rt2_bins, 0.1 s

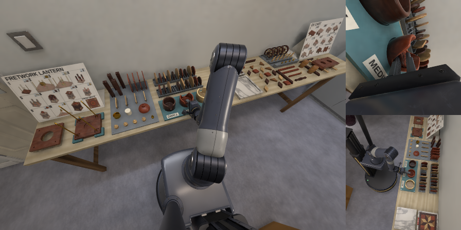R 497 -68 843, 92 12 -37, 37 4 93, 16. Base. Head -12 57. Camera 9 139 1486, 53 -11 -84, -20 -98 0

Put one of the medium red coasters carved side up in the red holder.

0 122 127 128 128 128 128 218 128 128 128 128 128
